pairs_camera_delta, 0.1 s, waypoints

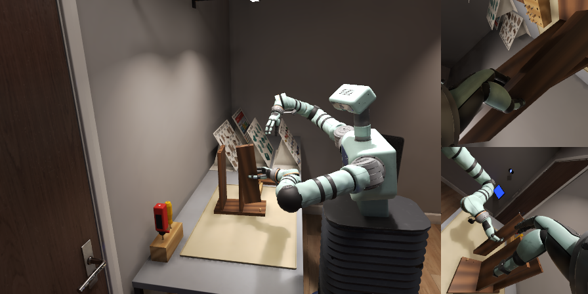R 258 -65 1578, -13 99 4, -52 -3 -85, 81, tips 13 -11 103, 18 89 104, 3 89 106. L 137 131 1487, -98 15 9, -2 43 -90, 12, tips 14 -27 104, 19 -52 105, 3 -53 105. Base. Camera 821, -4 -95 -31

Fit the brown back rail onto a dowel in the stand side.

R: position x=+0 y=+0 z=+0 rotation rx=+0.0 ry=+0.4 rz=+0.2 thumb thumb_x=+0 thumb_y=+0 thumb_z=+1 index index_x=+0 index_y=+1 index_z=+0 middle middle_x=+0 middle_y=+0 middle_z=+0 | L: position x=+27 y=-2 z=+23 rotation rx=-4.6 ry=+3.7 rz=+7.2 grip=-12 thumb thumb_x=+2 thumb_y=-22 thumb_z=-10 index index_x=-2 index_y=+16 index_z=-6 middle middle_x=+0 middle_y=+7 middle_z=-3 | base forward=+0 left=+0 turn_left=+0.0
